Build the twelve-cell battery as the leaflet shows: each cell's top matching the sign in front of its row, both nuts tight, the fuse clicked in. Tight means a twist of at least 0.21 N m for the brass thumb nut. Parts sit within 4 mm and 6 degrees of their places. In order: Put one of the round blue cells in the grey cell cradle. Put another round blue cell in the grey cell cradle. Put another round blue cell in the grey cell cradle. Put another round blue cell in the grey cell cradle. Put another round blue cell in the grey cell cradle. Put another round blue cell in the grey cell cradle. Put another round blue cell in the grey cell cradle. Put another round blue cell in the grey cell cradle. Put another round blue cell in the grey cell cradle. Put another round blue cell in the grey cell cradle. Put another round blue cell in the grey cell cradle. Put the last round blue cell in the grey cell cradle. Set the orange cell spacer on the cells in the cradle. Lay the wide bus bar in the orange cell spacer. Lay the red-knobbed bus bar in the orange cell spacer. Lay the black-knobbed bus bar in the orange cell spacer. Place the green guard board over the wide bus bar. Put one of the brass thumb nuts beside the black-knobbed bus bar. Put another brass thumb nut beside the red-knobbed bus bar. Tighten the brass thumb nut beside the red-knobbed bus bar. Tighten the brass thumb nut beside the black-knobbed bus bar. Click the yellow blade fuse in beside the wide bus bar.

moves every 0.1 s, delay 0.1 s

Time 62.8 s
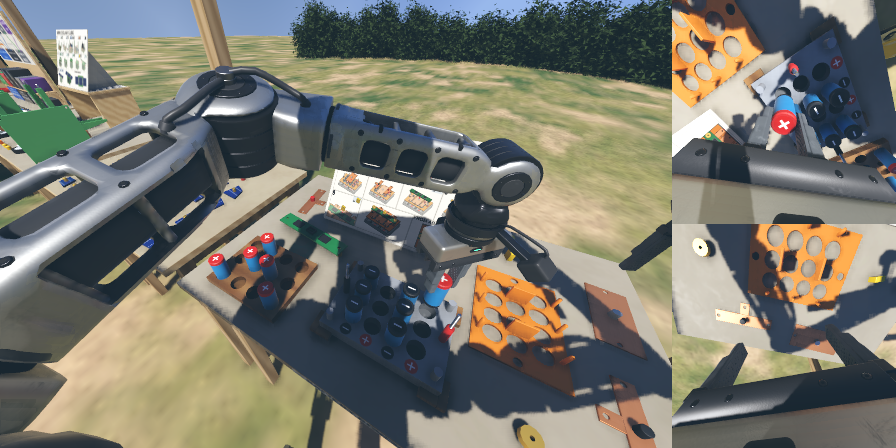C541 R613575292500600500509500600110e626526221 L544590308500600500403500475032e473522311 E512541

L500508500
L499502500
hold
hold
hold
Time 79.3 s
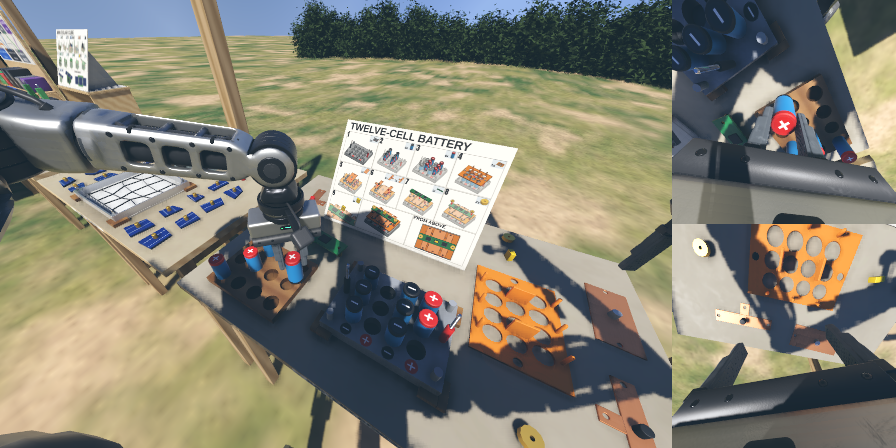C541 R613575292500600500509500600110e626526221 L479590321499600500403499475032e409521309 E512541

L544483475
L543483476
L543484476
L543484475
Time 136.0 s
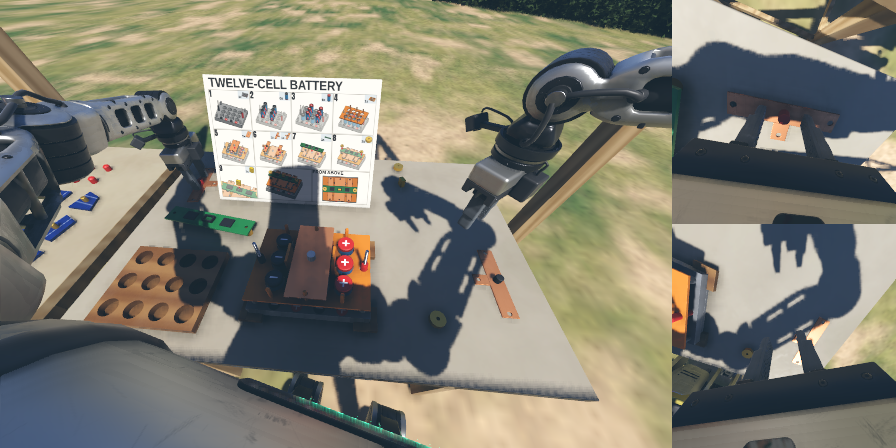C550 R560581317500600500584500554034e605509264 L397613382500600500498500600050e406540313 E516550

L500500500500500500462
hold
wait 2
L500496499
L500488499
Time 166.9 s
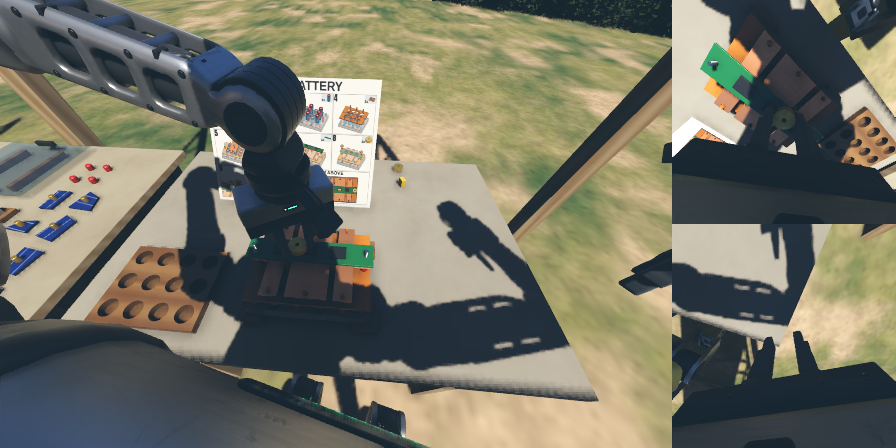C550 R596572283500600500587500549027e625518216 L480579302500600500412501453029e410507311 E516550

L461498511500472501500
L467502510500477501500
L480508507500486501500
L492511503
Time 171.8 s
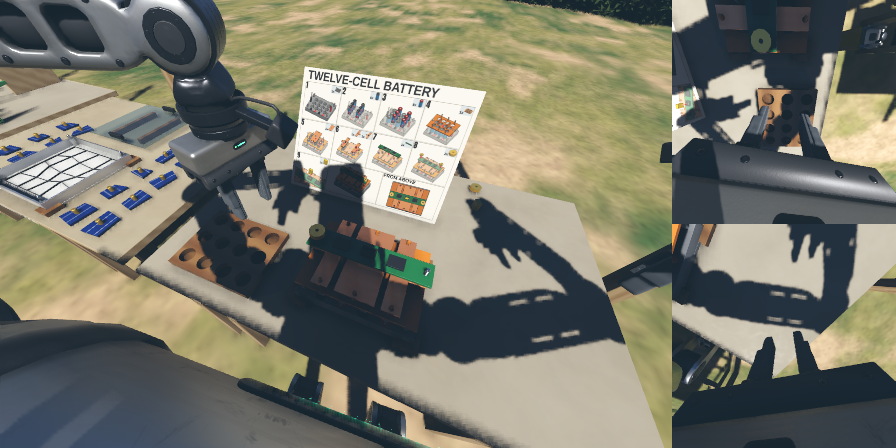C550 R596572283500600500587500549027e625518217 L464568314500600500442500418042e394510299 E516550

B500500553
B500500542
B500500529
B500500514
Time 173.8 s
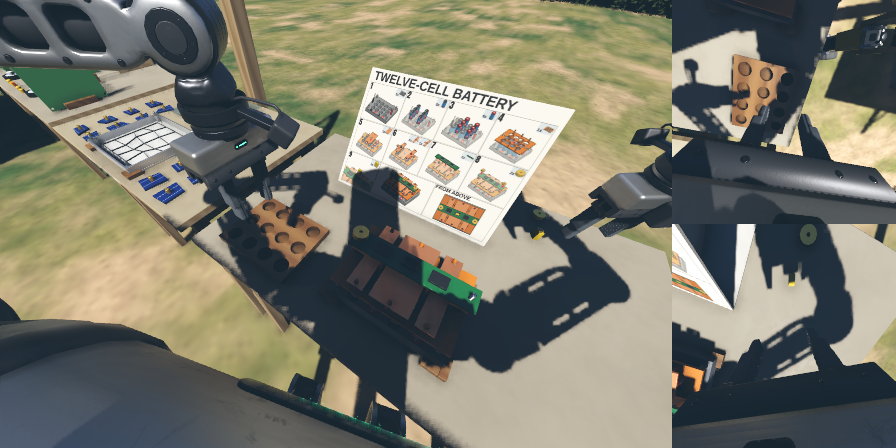C550 R611585312503599511600497501062e622517236 L465568314500600500442500418042e394509300 E516550

R522517544507521499500
R522517544506521499500
R522518543506521499500
R522518542506520499500
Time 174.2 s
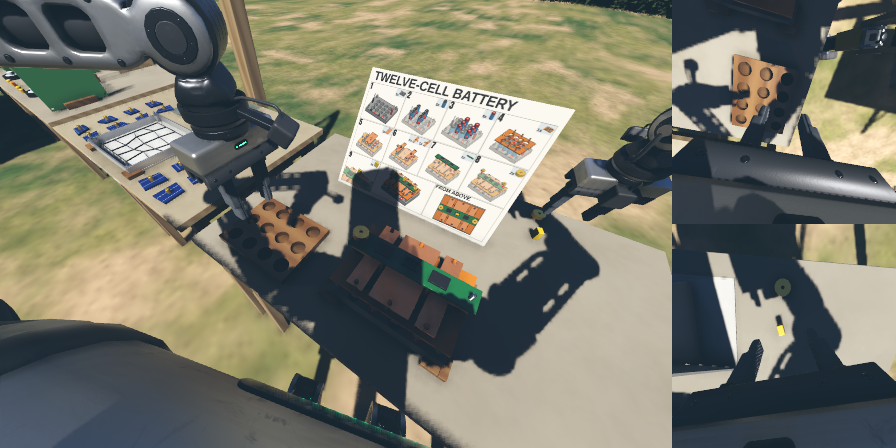C550 R622594334510598518594497465062e617520252 L465568314500600500442500418042e394509300 E516550

R520518537506518500500
R516519530505515499500
R509517517503509499500
R503513507
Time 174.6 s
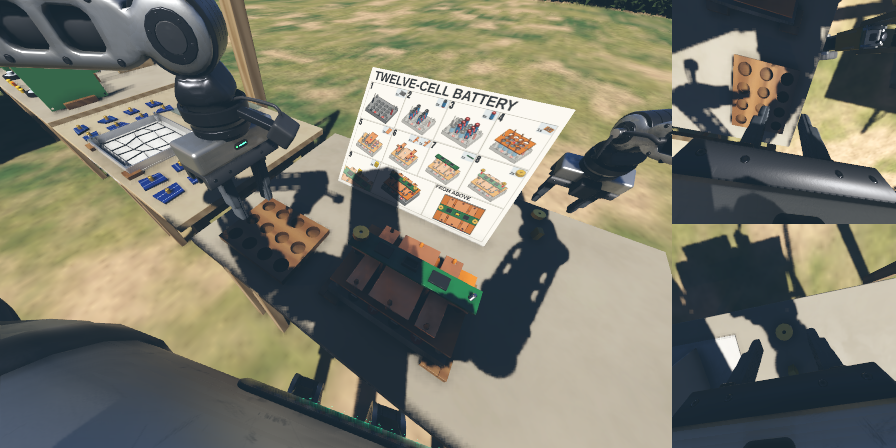C550 R630602348516596522582499443062e607529267 L465568314500600500442500418042e394509300 E516550

R501506502
R500502500
hold
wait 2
R500504500
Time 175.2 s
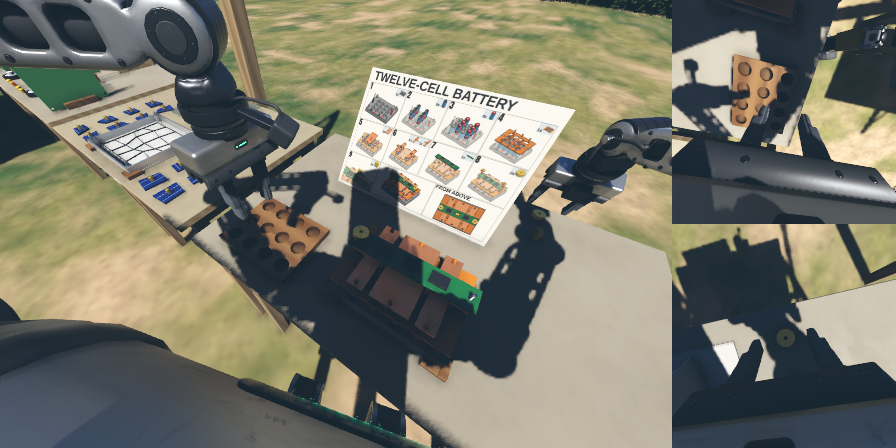C550 R631605349516596522582500442062e605532269 L465568314500600500442500418042e394509300 E516550

R500509500
R500515500
R500517500
R500514500
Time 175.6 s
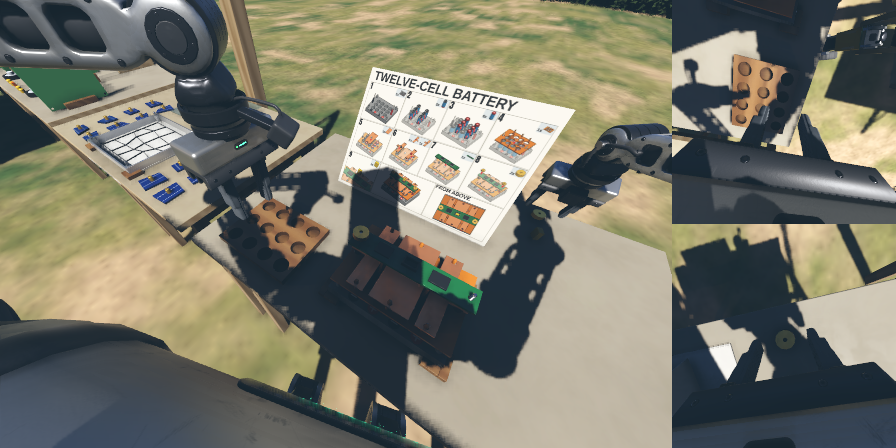C550 R631608349516596522582500442062e605535270 L465568314500600500442500418042e394509300 E516550

R500509500500500500460
R500504500501500500460
R499501500501500500460
R500500499500500500488
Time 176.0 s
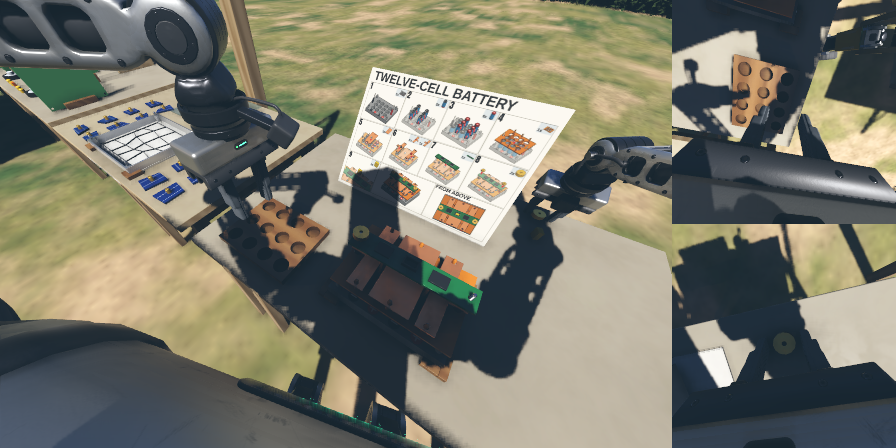C550 R631613349516596523582500442030e604537270 L465568314500600500442500418042e394509300 E516550

R500499500
R500492499500499500500
R498483497500496500500
R493478487500486500500
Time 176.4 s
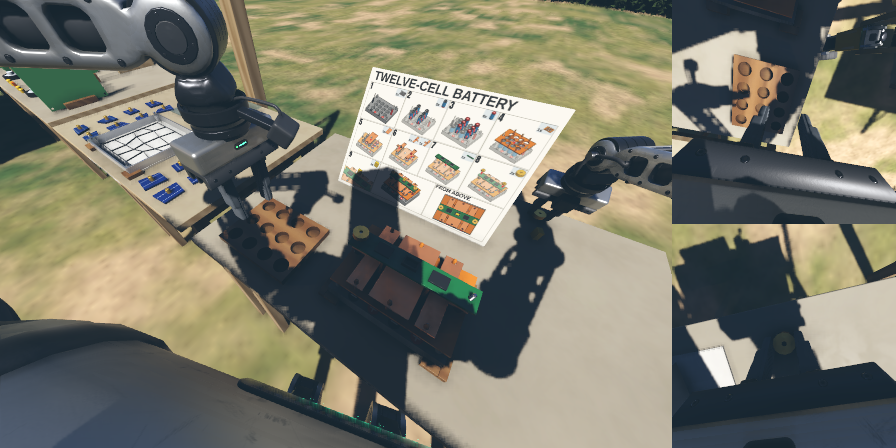C550 R630611349516596523582500443029e605536269 L465568314500600500442500418042e394509300 E516550

R488478477500475500500
R486479472500470500500
R484480472499468500500e520484465
R483480472499467501500
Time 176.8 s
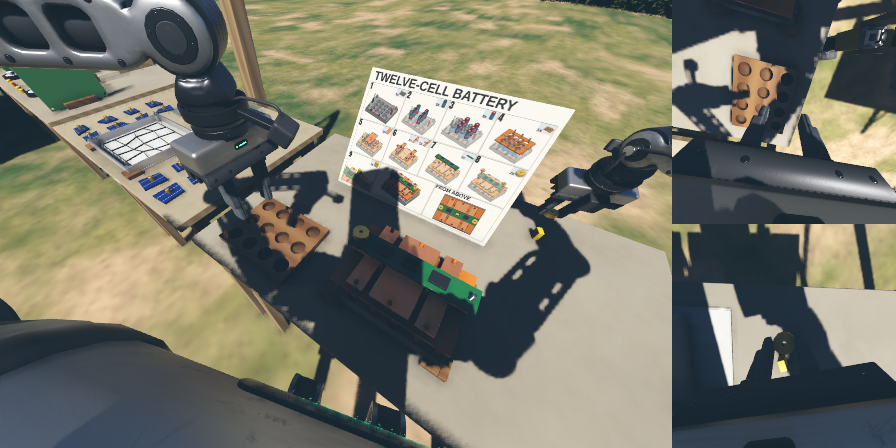C550 R626602340509596527596499472029e615528257 L465568314500600500442500418042e394509300 E516550

R484480471499467501500
R484480470500468501500
R484481470500468500500
R484480470499467500500
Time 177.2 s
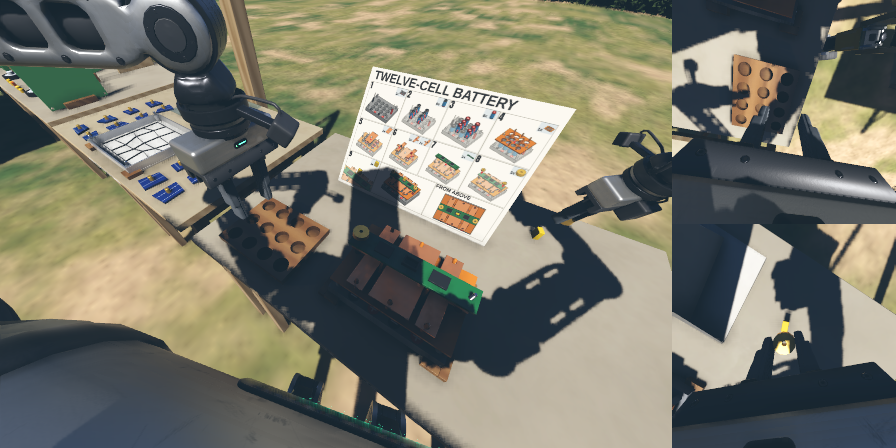C550 R619593327494596527598500521029e621524242 L465568314500600500442500418042e394509300 E516550

R484480470499467500500
R485480469500467500500
R485480469500467501500
R485481469499468501500e502495483
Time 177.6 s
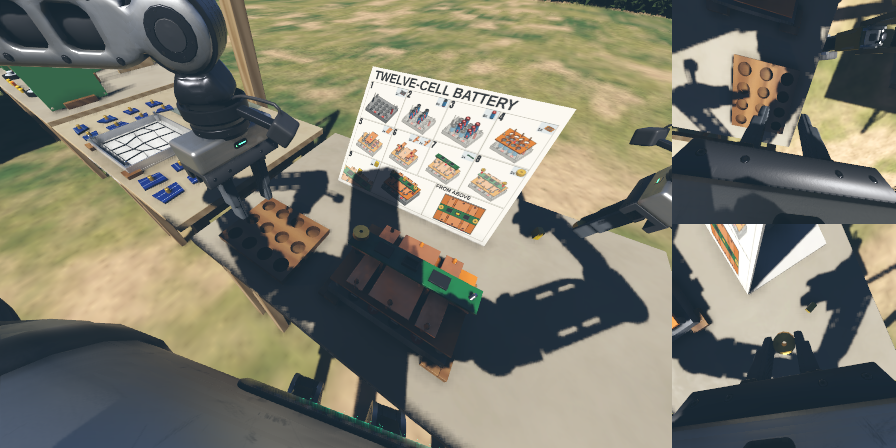C550 R612584314483596522576499565029e624524230 L465568314500600500442500418042e394509300 E516550

R485481469499468500500e501495486
R485480469499467500500
R485480469499467500500
R485481470499467500500
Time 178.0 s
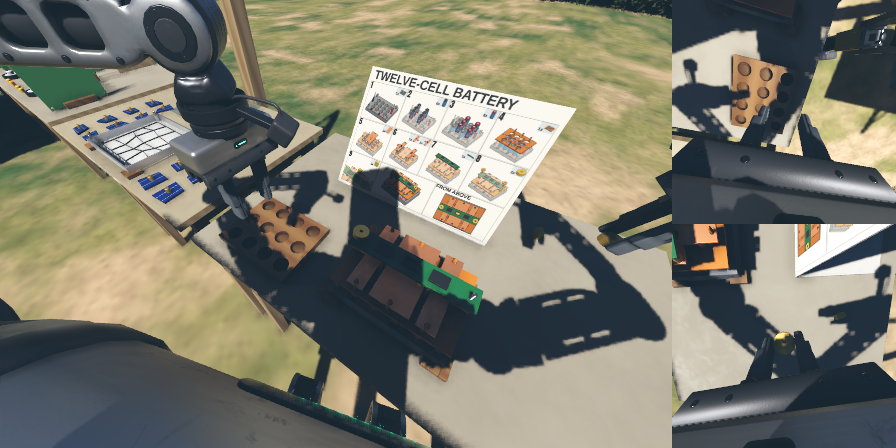C550 R605575300475596510536499593029e625522223 L465568314500600500442500418042e394509300 E516550

R483484473499467501500
R480489479499468501500
R477495484500468500500
R473500490500467500500
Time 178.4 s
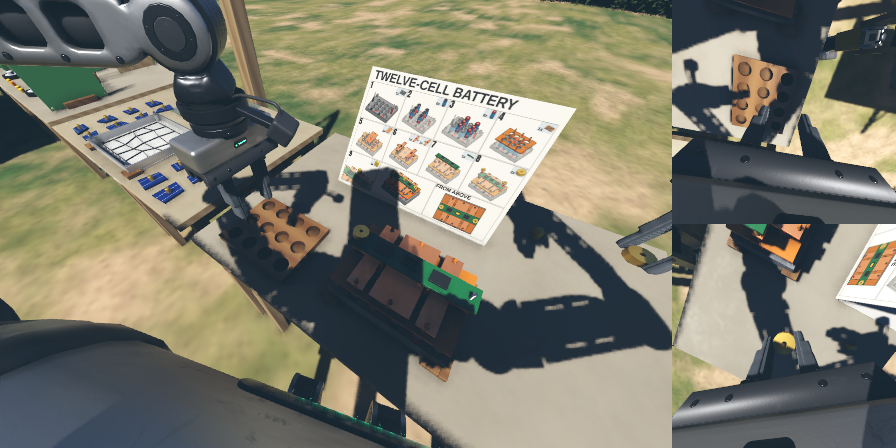C550 R598568289473596497487500599029e625522220 L465568314500600500442500418042e394509300 E516550

R471503494499468500500e498492519
R471504497499468500500e496489524
R471504497500468500500
R471505497500469500500
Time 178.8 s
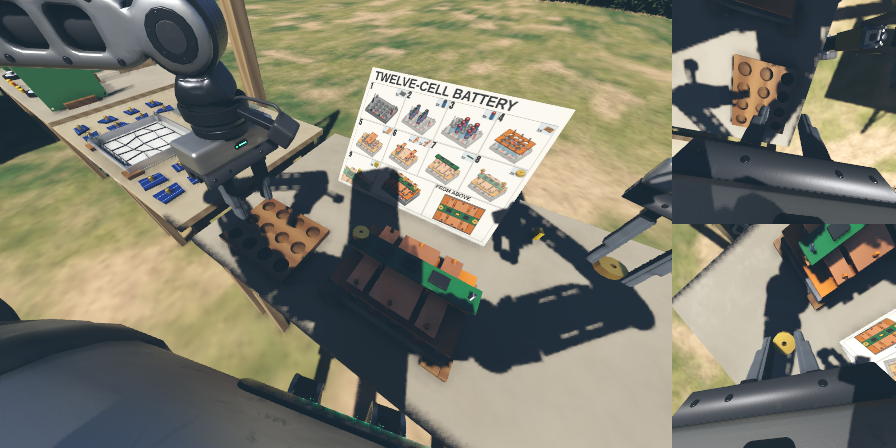C550 R585570285478596484441500580029e624520228 L465568314500600500442500418042e394509300 E516550

R471505497500469501500
R471504497500468501500
R471504497500468500500
R471504498500468500500e487494531
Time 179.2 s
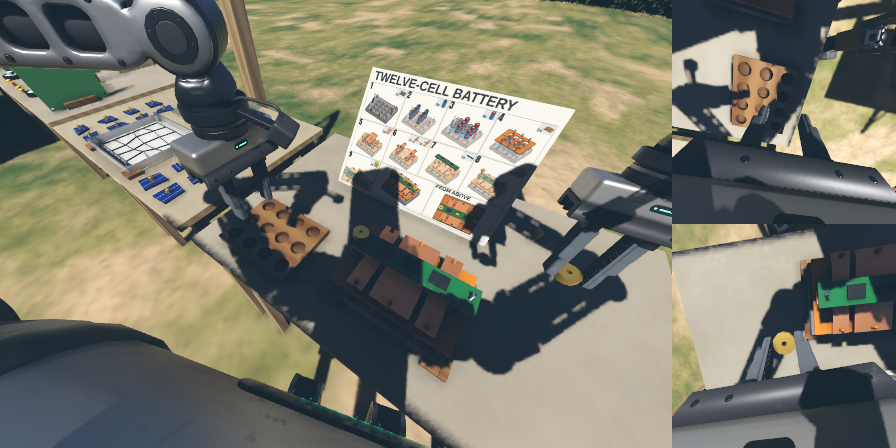C550 R572572284488596475409500542029e621518239 L465568314500600500442500418042e394509300 E516550

R472505498500469500500e485492530
R472505498500469500500
R472505499500469500500
R474507499500471500500
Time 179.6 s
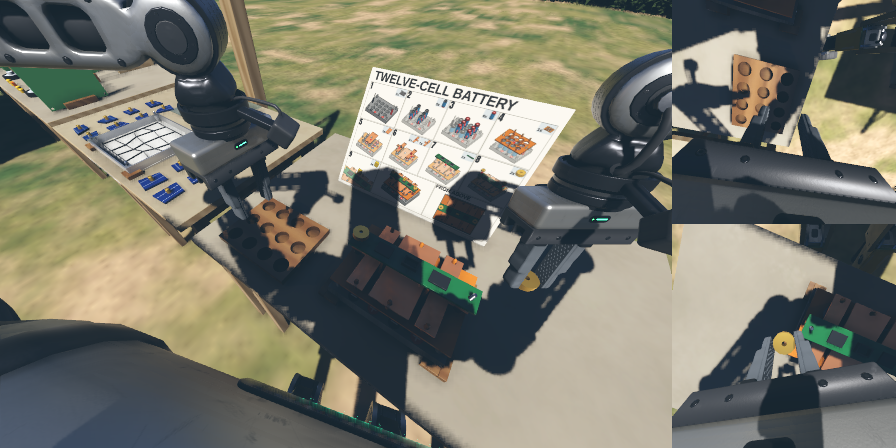C550 R561574283500596472400501501029e615515253 L465568314500600500442500418042e394509300 E516550

R477509499500475501500
R486512500500485501500
R495513500500494500500
R500508500
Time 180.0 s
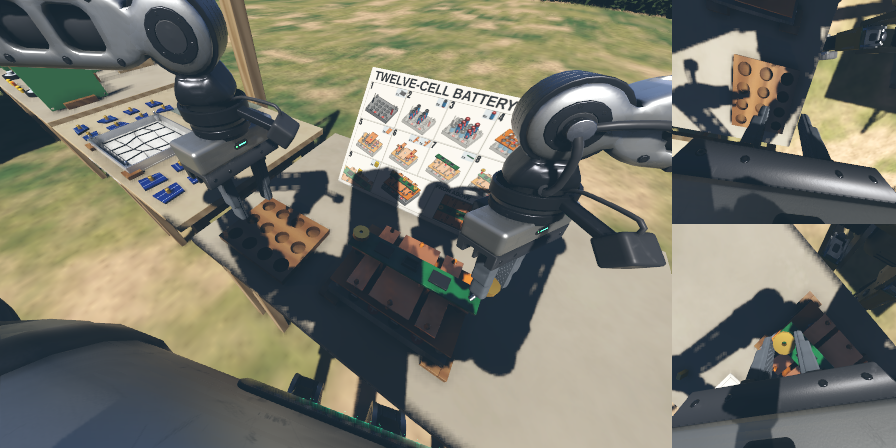C550 R550578283511596475409500459029e608516264 L465568314500600500442500418042e394509300 E516550

hold
R500500500
hold
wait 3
R501503500e501498499
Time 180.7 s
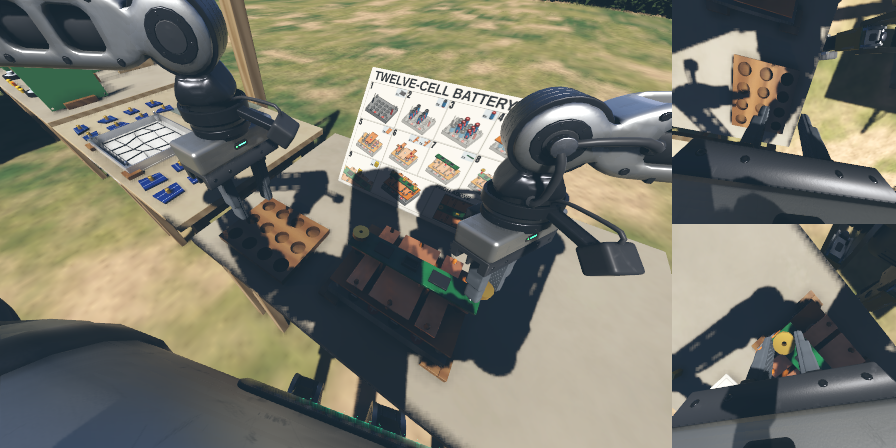C550 R550580283512596475409500458029e607517265 L465568314500600500442500418042e394509300 E516550

R501507499
R500507499
R500507500
hold
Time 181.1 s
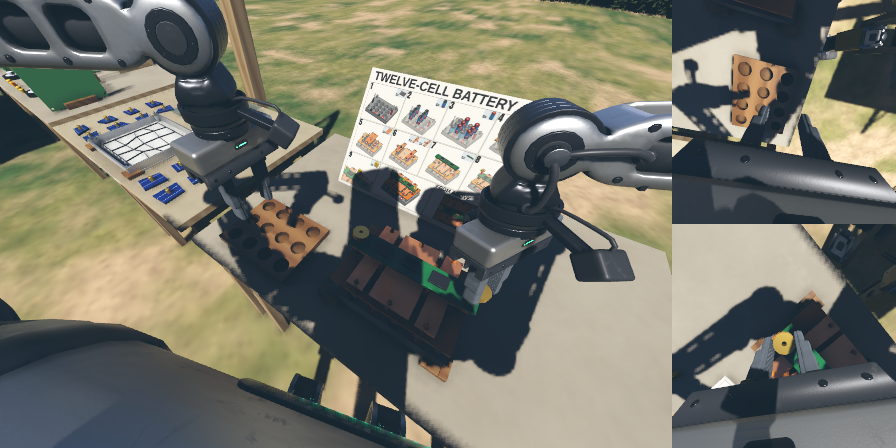C550 R550583283512596475409500458029e607518265 L465568314500600500442500418042e394509300 E516550

hold
hold
R500503500 L507501500500504500506
R500506500 L517502499500510500500
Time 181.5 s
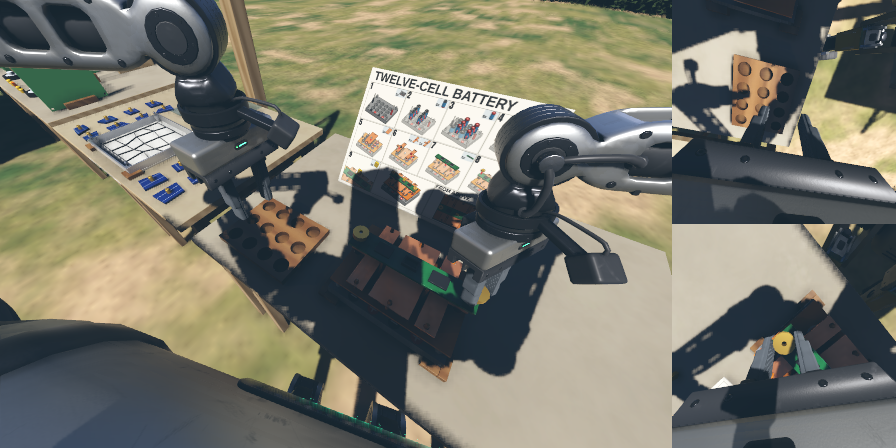C550 R550584283512596475409500458029e607518265 L465568314500600500442500418042e394509300 E516550

R501505500500500501500 L531503499500518500500
R501502501500500501515 L541504499500525500500
R501502501500500500513 L547505499500528500500
R500501500501500500500 L549505499500529499500e549491522
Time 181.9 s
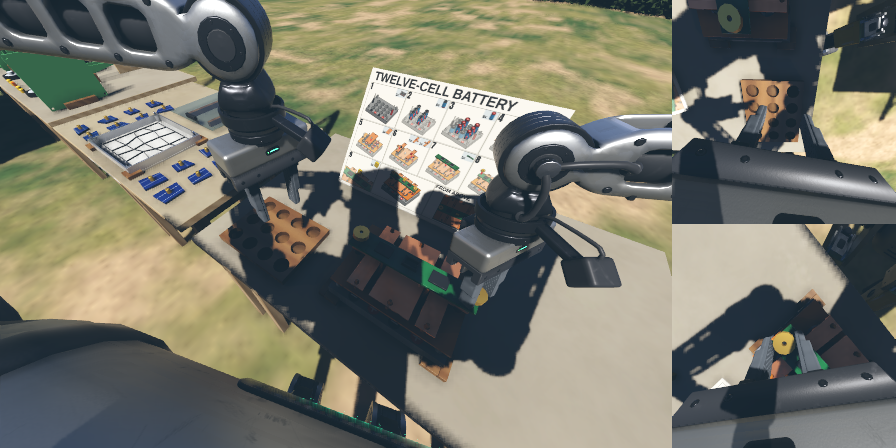C550 R550585283511596475409500458044e608519265 L477570314500600500423500436048e406506308 E516550

R499500500504500502500 L550504498500530499500e549495519
R499500500508500504500 L549505498500529499500e549502517
R500501501512500506500 L544508498500526499500e544505513
R500501502515500507500 L536510499501522499500e535506509
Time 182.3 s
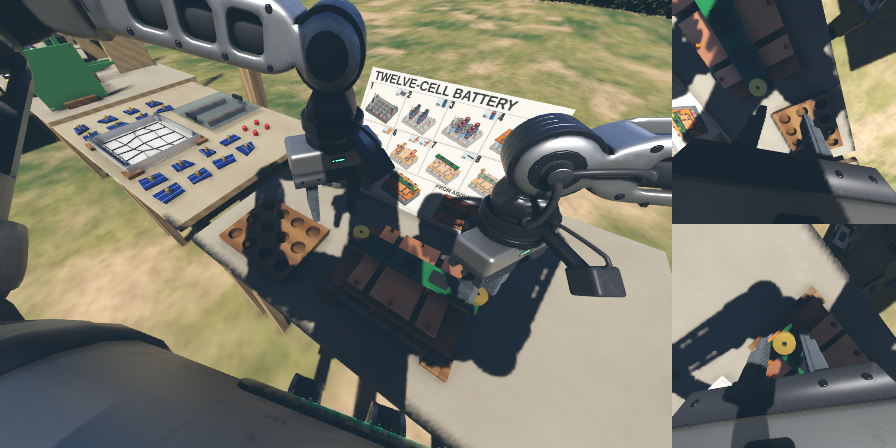C550 R550586283510597479409500458042e610519263 L496571313500600500404499471048e428504317 E516550

R499501501513500506500 L521511499501513499500e522506505
R499500501508500504500 L507511500
R499500501504500502500 L500507501500501500500
R500500500501500501475 L499503500
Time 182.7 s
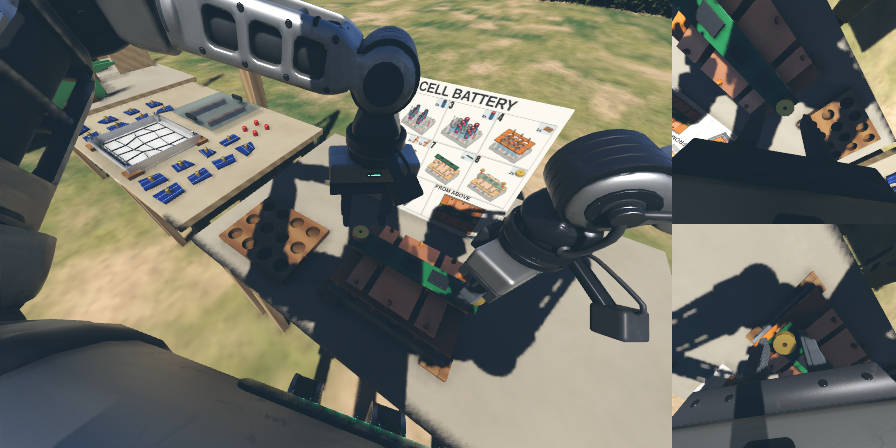C550 R550586283501600498409500458042e615521255 L509576312500600500400500497048e439507320 E516550

hold
hold
hold
hold
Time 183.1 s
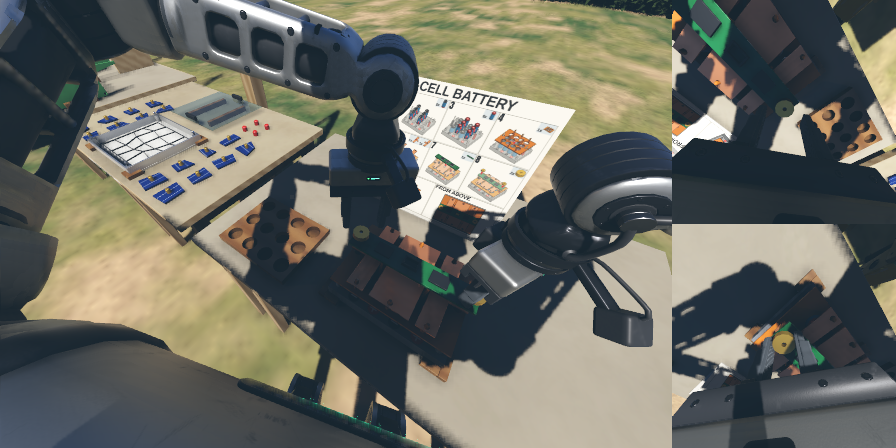C550 R550586283499600500409499458029e616521254 L509577312500600500400500498048e439507320 E516550

hold
L500504500
L500510500
L500515500
L500518500
L500515500
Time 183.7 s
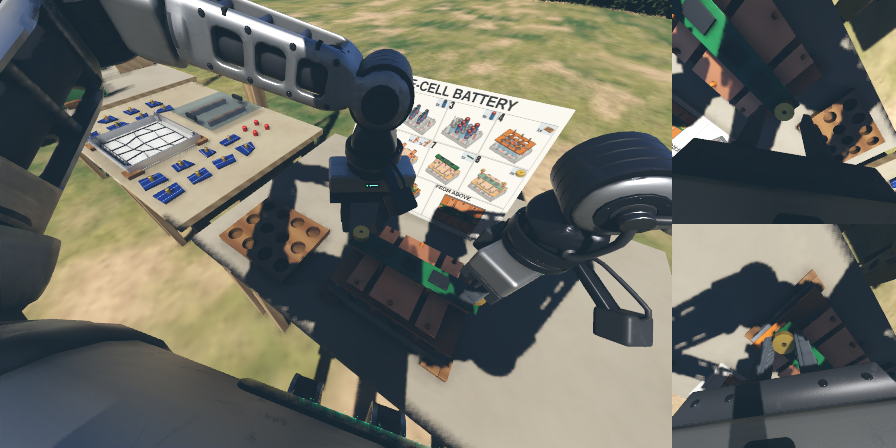C550 R550586283499600500409499458029e616521254 L509581312500600500400500498048e440509321 E516550

L500510500
hold
L500501500
hold
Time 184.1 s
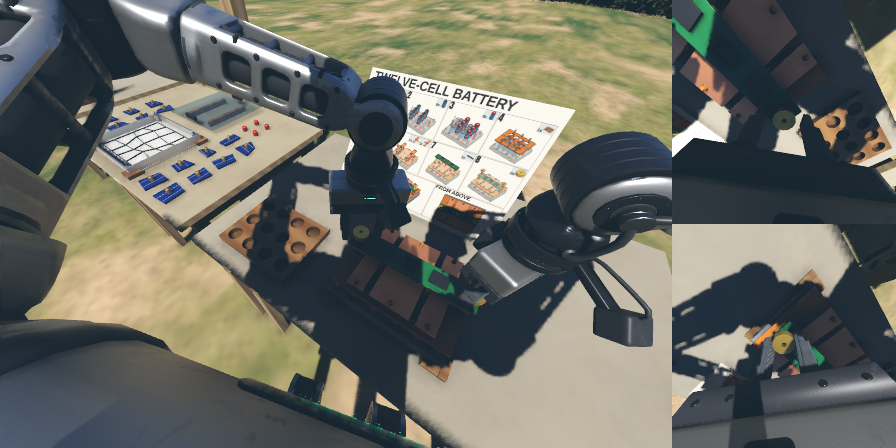C550 R550586283499600500409499458029e616521254 L509586312500600500400500498048e440511321 E516550

L500500500500500500469
hold
hold
hold
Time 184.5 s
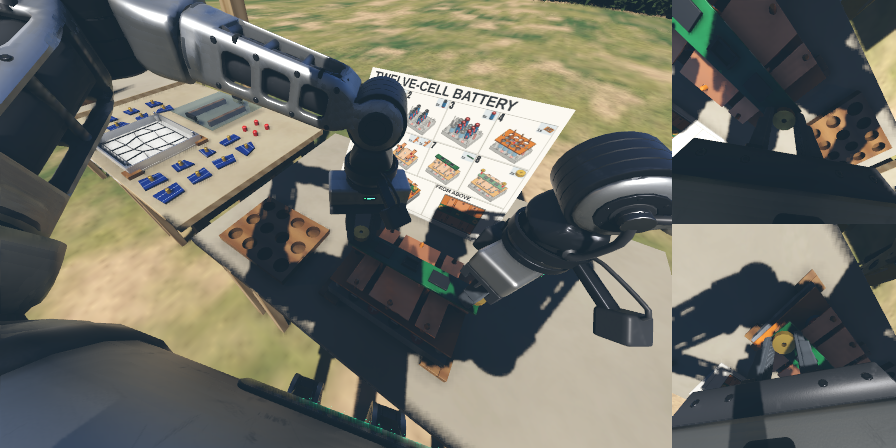C550 R550586283499600500409499458029e616521254 L509586312500600500400500498029e440511321 E516550

R501501500500507499500 L500500500500506500500
R501501500500519499500 L500500500500517500500
R501501500500531499500 L500500500500530500500e499500500
R501501500500543500500e499497500 L500500500500542500500
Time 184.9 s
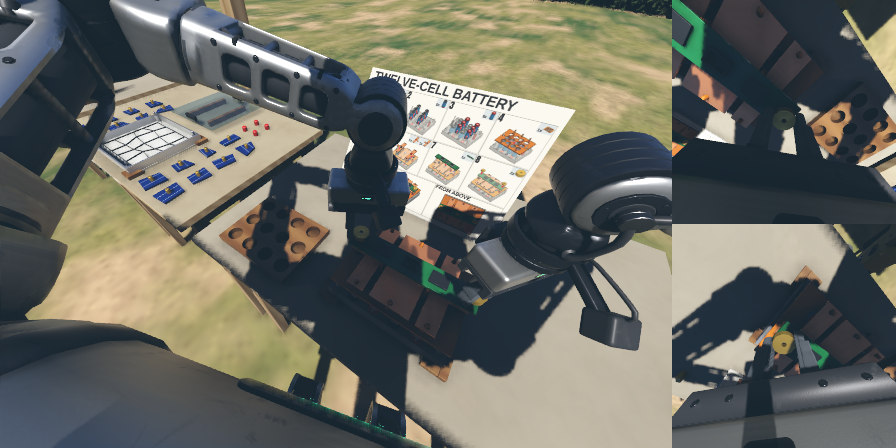C550 R550586283500600500403500477029e616521254 L509586312500600500401500516029e440512322 E516550

R501501500500550500500 L500500500500548500500
R500501500500552500500 L500500500500549500500
R500501500500552500500e500497500 L500500500500549500500
R500501500499553500500 L500500500500550500500
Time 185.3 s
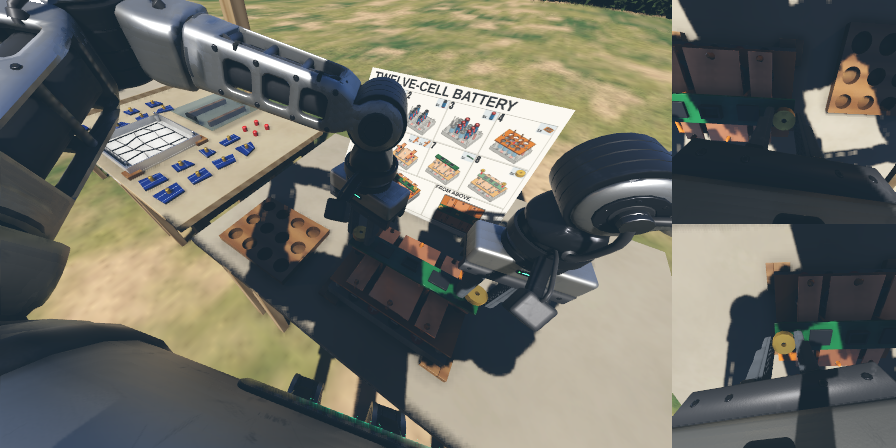C550 R550586283500600500413499549029e615520254 L509586312500600500437500577029e440514322 E516550

R500501500499553500500 L500500500500550500500e498504501
R500501500500552500500 L500500500500550500500
R500500500500552500500 L500500500500550499500
R500500500500552500500e499496500 L500500500500549499500e499503500
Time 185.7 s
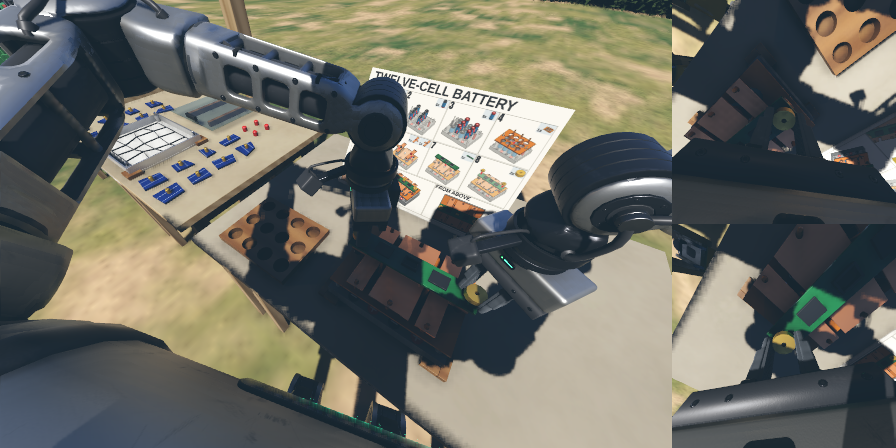C550 R550586283500600500475500597029e615519254 L509586312500600500508500600029e439516323 E516550

R500500500500551500500 L500500500500549500500
R500500500500551500500 L500500500501550500500
R500500501500552500500 L500500500501550500500e499504501
R500500501500552500500 L500500500500550500500
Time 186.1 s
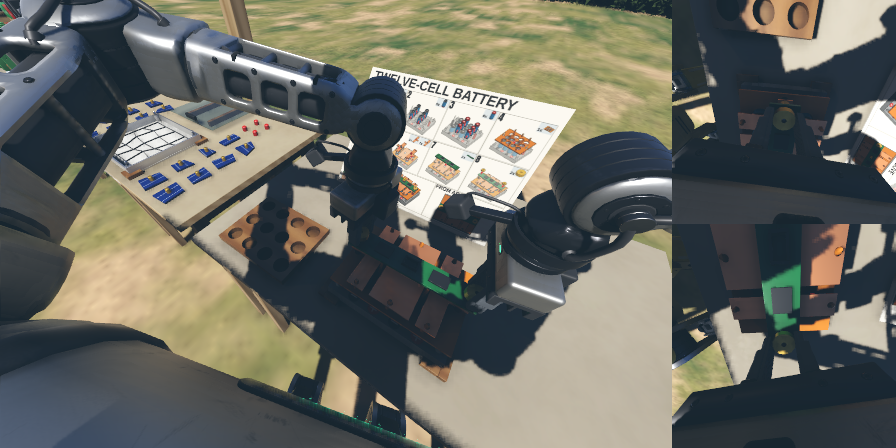C550 R550586283500600500542500591029e615518254 L509586312500600500568500573029e438518323 E516550

R500500501500552500500e499496500 L500500500500550500500e499502501
R500500501500552500500 L500500500500550500500
R500500501500552500500 L500499500500550500500
R500500501500552500500e500497499 L500499500500549499500e499503501
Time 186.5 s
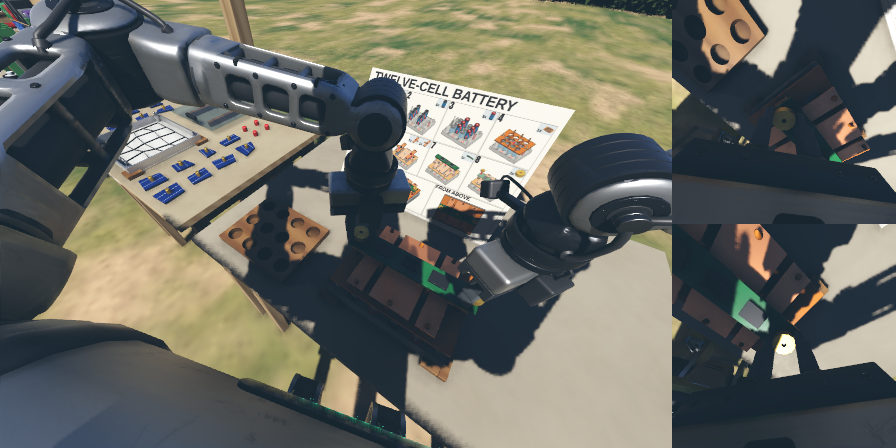C550 R550586283500600500597500524029e615517255 L509586312500600500600500496029e439520323 E516550

R500500501500552500500 L500499500500549499500
R500500501500552500500 L500499500500550500500e500500500
R501500501500552500500 L500499500500550500500
R500500500500552500500e501497499 L500499500500550499500
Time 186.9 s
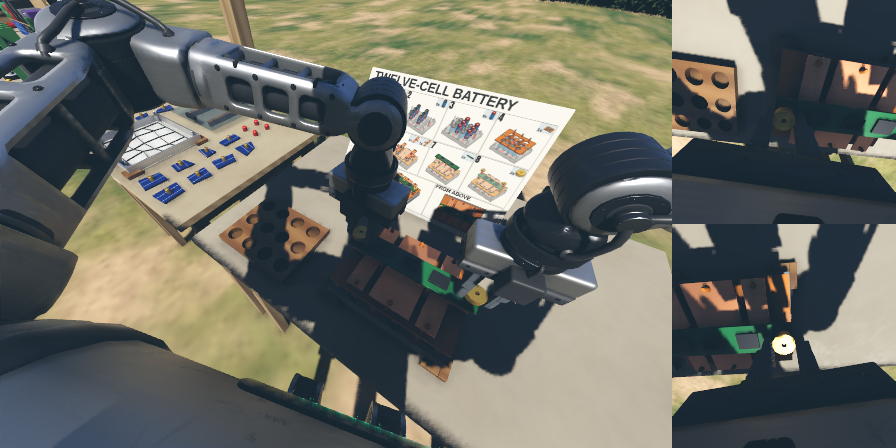C550 R550586283500600500585500447029e614517255 L509586312500600500570500428029e438521323 E516550

R500500500500551500500 L500499500500545500500
R500500500500551500500 L500499500500535500500
R499500500500547500500e500496500 L500499500500523500515
R499500500500537500500 L500499500500510499509
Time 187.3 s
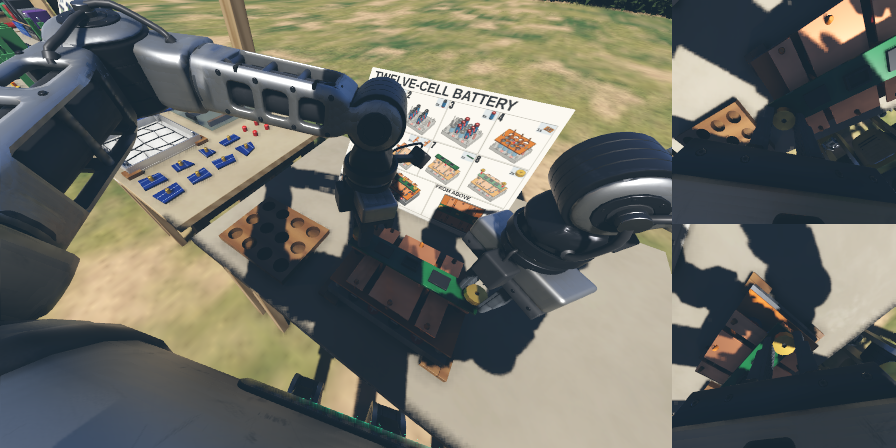C550 R550586283500600500523500403027e614516254 L509586312500600500516500401029e438523323 E516550

R499500500500524500515 L500499500500496499500
R499500500500511500510 L500501500500482500500e500497500
R500500500500496500500 L500501500500469501500
R500500500500482500500 L500500500500458500500
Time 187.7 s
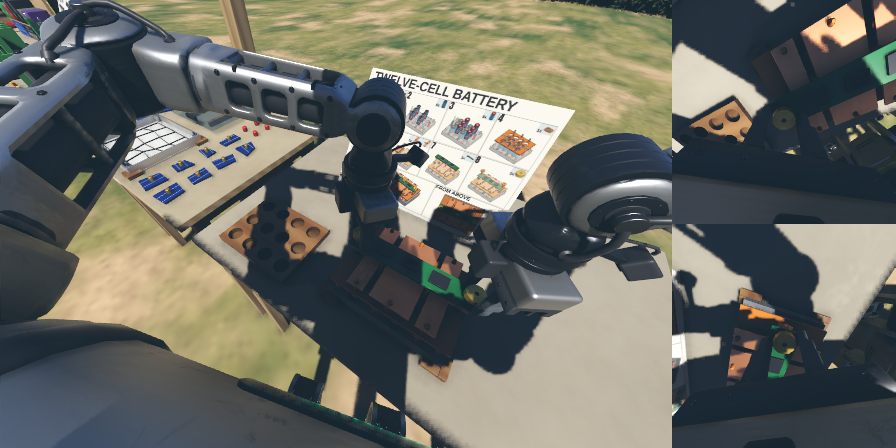C550 R550587283500600500494500400037e614515255 L509586312500600500530500405038e438523323 E516550

R500500500500469500500 L500500500500451500500e501495499
R500500500500457500500 L500500500500449500500
R500500500500451500500e500501500 L500500500500449500500
R500500500500450500500 L500500500499450500500
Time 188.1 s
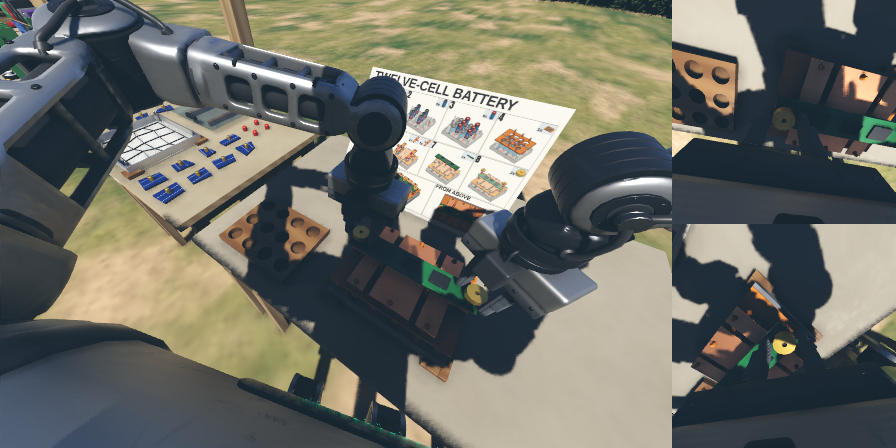C550 R550586283500600500546500411037e614516254 L509586312500600500586500450038e438521323 E516550

R500500500500450500500 L500500500499450500500
R501500500500449500500e501501499 L500500500500449500500e501495499
R500500500500449500500 L500500500500449500500
R500500500500449500500 L500500500500449500500
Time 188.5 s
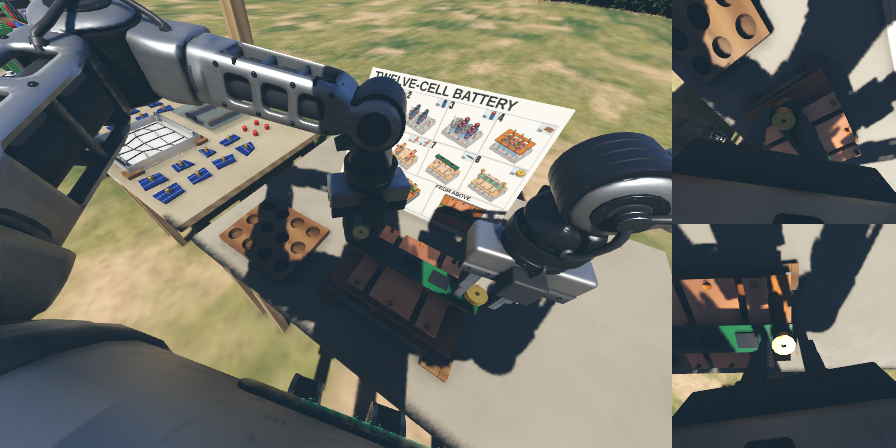C550 R550586283500600500595500469037e614517254 L509586312500600500597500525038e438520323 E516550

R500500500500449500500 L500500500500449500500e501495499
R500500500500450500500e500500500 L500500500500450500500
R500500500500450500500 L500500500499450500500
R500500500500449500500 L500500500499449500500
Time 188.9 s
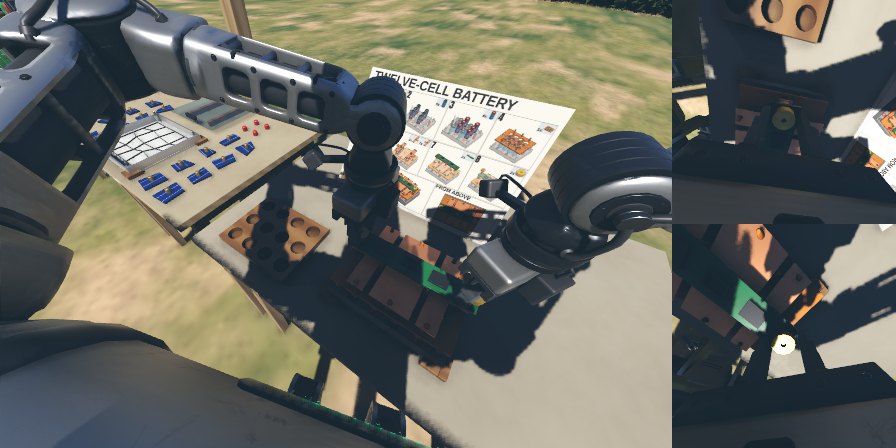C550 R550586283500600500590500544037e614517255 L509586312501600500552499586038e439517323 E516550

R500500500500449500500e501501499 L500500500500449500500e503494499
R500500500500449500500 L500500500500449500500
R500500500500449500500 L500500500500449500500
R500500500500450500500e501501499 L499500501499449500500e501495499
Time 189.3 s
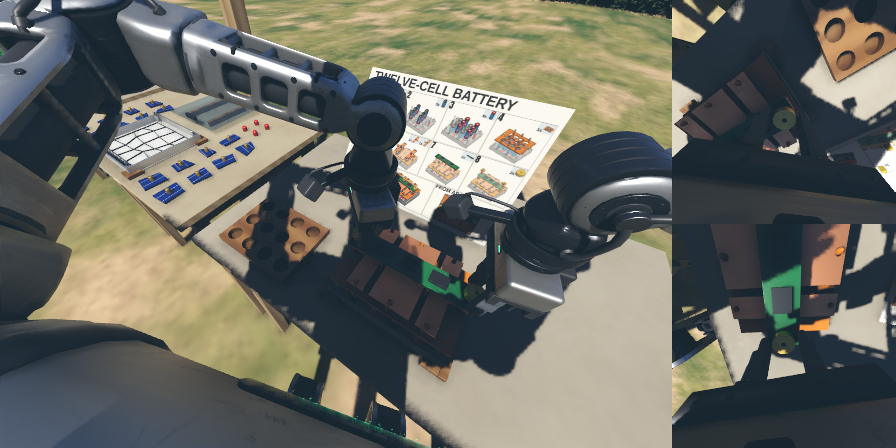C550 R550586283500600500532500595037e615518255 L509586312500600500476500597038e439516322 E516550

R500500500500450501500 L500500500499450500500
R500500500500449500500 L500499499500450500500
R500500500500449500500e500501500 L500500500500449500500e501494499
R500500500500449500500 L500500500500449500500
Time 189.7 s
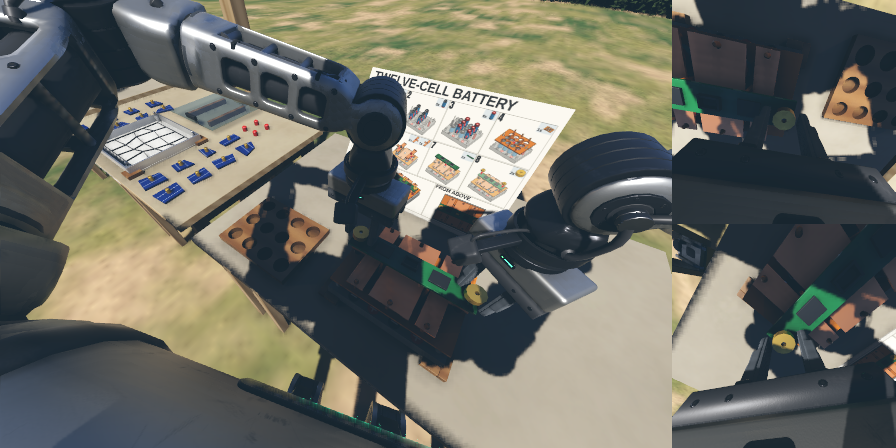C550 R550586283500600500457500590037e615519254 L509586312500600500415500552038e439514322 E516550

R500500500500450500500 L500500500500449500500
R500500500500450500500e500500500 L500500500499450500500e502493498
R500500500500449500500 L500500500499450500500
R500500500500449500500 L500500500500449500500
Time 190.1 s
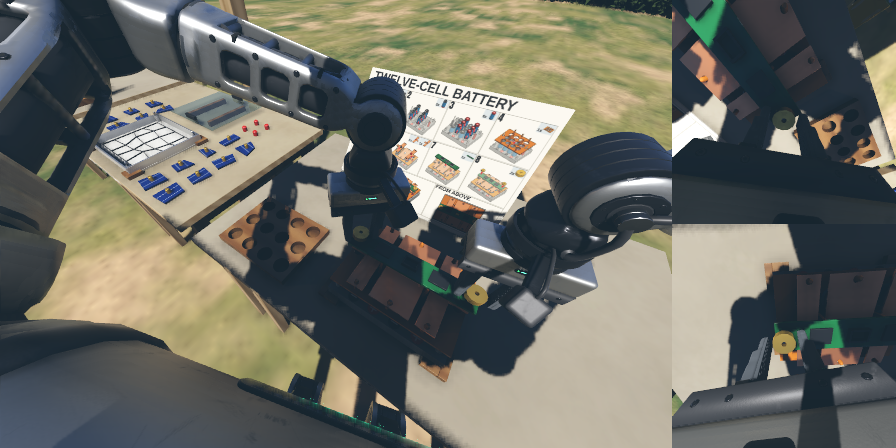C550 R550586283500600500406500534037e615520254 L509586312500600500403500478038e440511321 E516550

R500500500500455500500 L500500500500454500500
R500500500500464500500e500499500 L500499500500464500500e502493498
R500500500500476500480 L500500500500477500480
R500500500500490500500 L500500500500490500500
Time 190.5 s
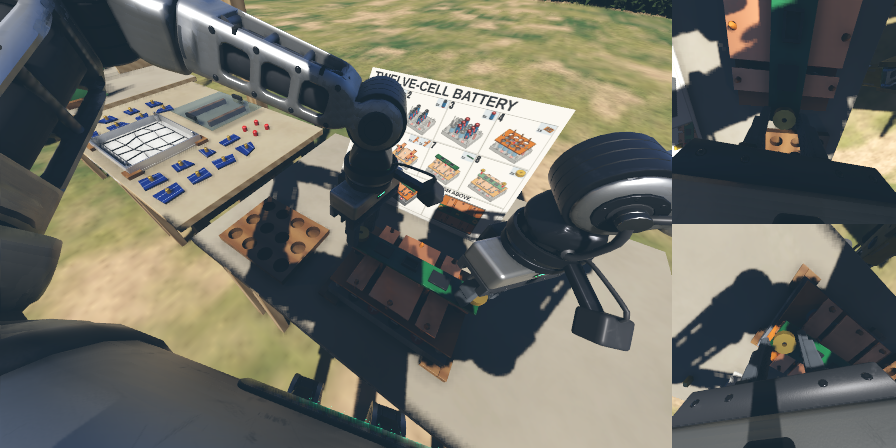C550 R550586284500600500404500473037e615521254 L509586312500600500434500425038e441508320 E516550

hold
hold
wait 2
R500500500500512500500 L500500500500512500500
R500500500500525500500 L500500500500526500500
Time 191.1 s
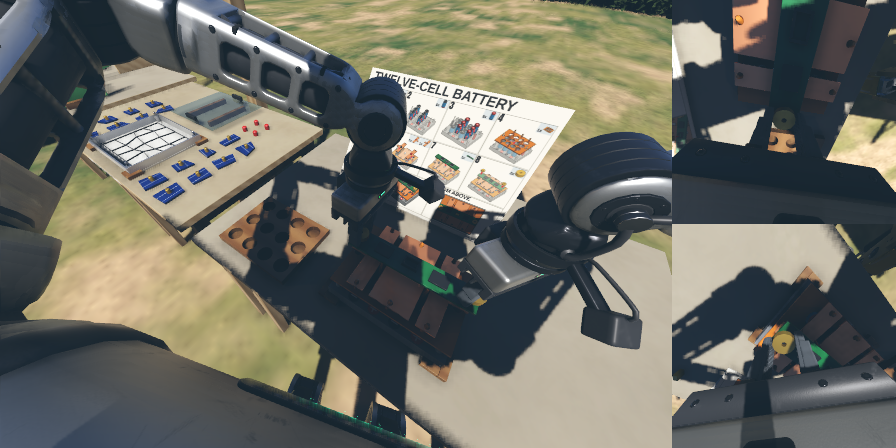C550 R550586283500600500405500468029e615520254 L509586312500600500438500422029e441508320 E516550

R500500500500537500500 L500500500500538500500
R500500500500546500500e499497500 L500500500500546500500e499504501
R500500500500550500500 L500500500500549500500
R500500500500551500500 L500500500500550500500
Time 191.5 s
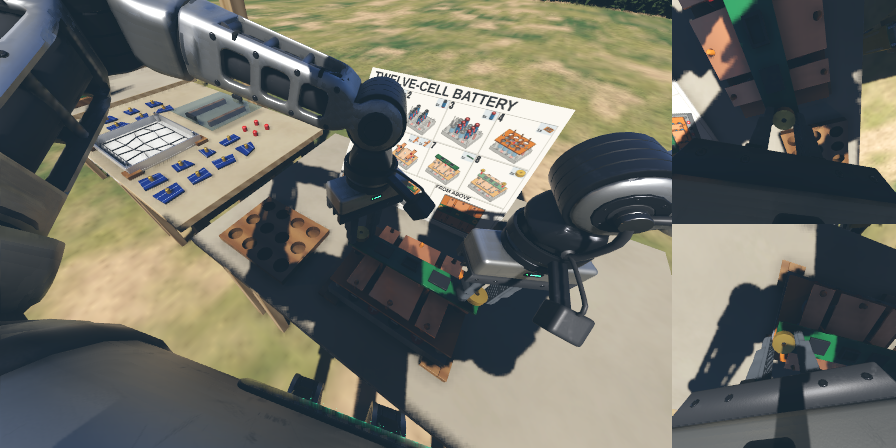C550 R550586283500600500401500512029e615520254 L509586312500600500410500457029e440510321 E516550

R500500500500551500500 L500500500500551500500
R500500500500551500500e499496500 L500500500500551500500e499504501
R500500500500551500500 L500500500500551499500
R500500500500550500500 L500500500500551499500
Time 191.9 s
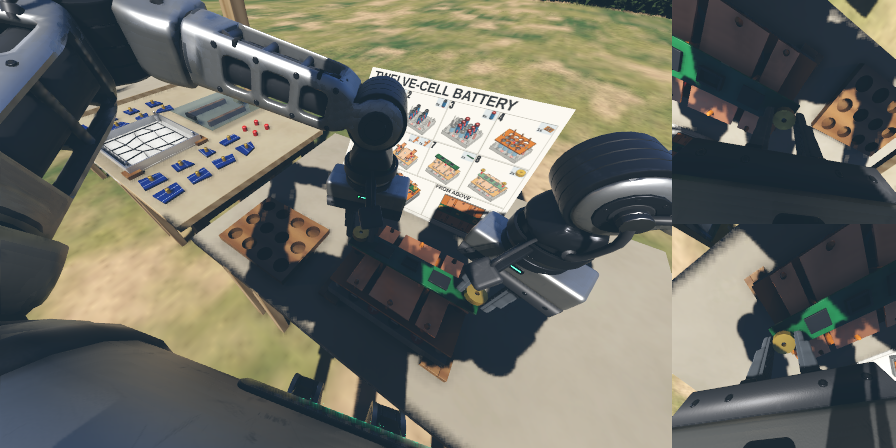C550 R550586283500600500446500584029e615519254 L509586312500600500409500541029e440513322 E516550

R500500500500550500500 L500500500500551500500e499504501
R500500500500551500500 L500500500500551500500
R500500500500551501500e500497499 L500500500500551500500
R500500500500551501500 L500500500500550500500
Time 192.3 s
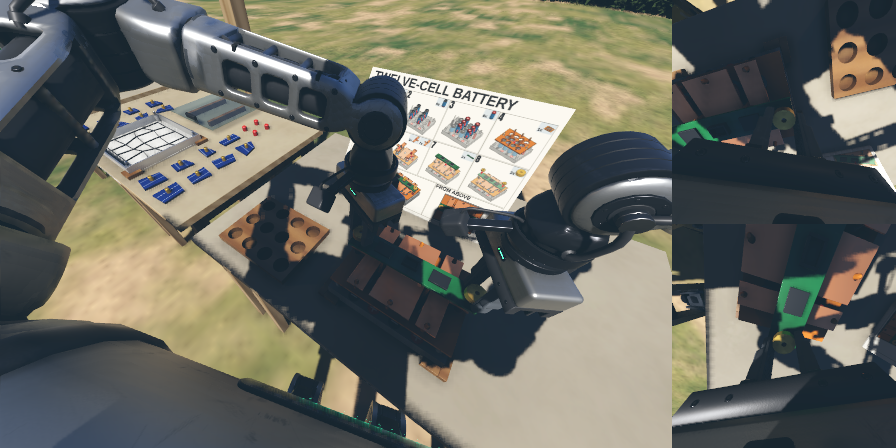C550 R550586283500600500520500598029e615519255 L509586312500600500464500593029e439515322 E516550

R500500500500551500500 L500500500500550500500
R500500500499551500500e499496501 L500500500500551500500e499502500
R500500500499551500500 L500500500500551499500
R500500501500551500500 L500500500500551500500
